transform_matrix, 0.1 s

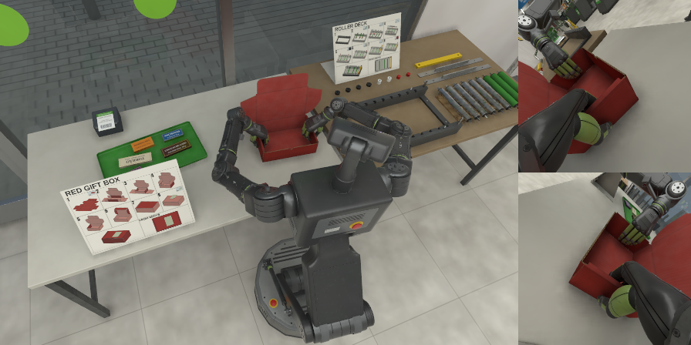R 521 -132 31, 0 0 -100, 2 100 0, 4, tips 15 39 122, 20 57 124, 4 58 124, -13 59 121, -28 60 109. L 531 131 28, 0 1 -100, 21 98 0, 4, tips 17 -40 122, 21 -60 125, 3 -57 125, -13 -54 122, -27 -54 108. Base. Camera -452 391 1319, 54 -14 -83, -23 -97 2
right matrix: -1.000 0.022 0.004 0.521 0.022 1.000 -0.001 -0.132 -0.004 -0.001 -1.000 0.031; gripper: 0.004; thumb: 0.015 0.039 0.122; index: 0.020 0.057 0.124; middle: 0.004 0.058 0.124; ring: -0.013 0.059 0.121; little: -0.028 0.060 0.109
left matrix: -0.978 0.207 -0.003 0.531 0.207 0.978 0.005 0.131 0.004 0.004 -1.000 0.028; gripper: 0.004; thumb: 0.017 -0.040 0.122; index: 0.021 -0.060 0.125; middle: 0.003 -0.057 0.125; ring: -0.013 -0.054 0.122; little: -0.027 -0.054 0.108
base: 0.000 0.000 0.000

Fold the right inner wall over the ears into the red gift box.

right matrix: -1.000 0.023 0.001 0.521 0.023 1.000 0.001 -0.130 -0.001 0.001 -1.000 0.026; gripper: 0.000; thumb: 0.018 0.067 0.108; index: 0.020 0.042 0.118; middle: 0.004 0.053 0.121; ring: -0.012 0.055 0.120; little: -0.028 0.060 0.108
left matrix: -0.978 0.208 -0.003 0.532 0.208 0.978 0.007 0.130 0.004 0.006 -1.000 0.027; gripper: 0.008; thumb: 0.017 -0.038 0.122; index: 0.021 -0.064 0.125; middle: 0.003 -0.061 0.125; ring: -0.013 -0.059 0.123; little: -0.027 -0.058 0.108
